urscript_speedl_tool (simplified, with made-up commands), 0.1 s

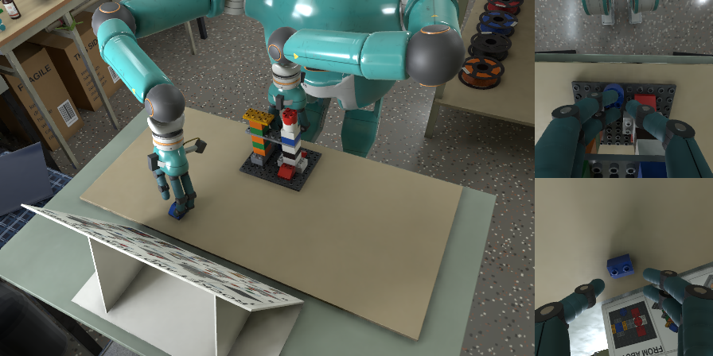R -265 731 597, -14 97 -22, 67 -7 -74, 45, tips 0 -32 146, 12 30 147, -12 31 147. L -8 721 778, -2 100 -3, 87 0 -49, 7, tips 0 11 146, 12 -15 148, -12 -11 147. Base. Camera 784, -6 75 66, 100 8 0

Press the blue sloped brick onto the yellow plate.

right: speedl(in_tool([0.000, 0.000, 0.000, 0.00, 0.00, 0.00]), a=5)
right: rq_move(163)
right: set_thumb([0.000, 0.000, 0.000])
right: set_index([0.000, 0.000, 0.000])
right: set_middle([0.000, 0.000, 0.000])
left: speedl(in_tool([0.006, -0.007, -0.047, 0.00, 0.00, 0.00]), a=5)
left: rq_move(246)
left: set_thumb([0.000, 0.000, 0.000])
left: set_index([0.000, 0.000, 0.000])
left: set_middle([0.000, 0.000, 0.000])
set_base([0.000, 0.000, 0.00])
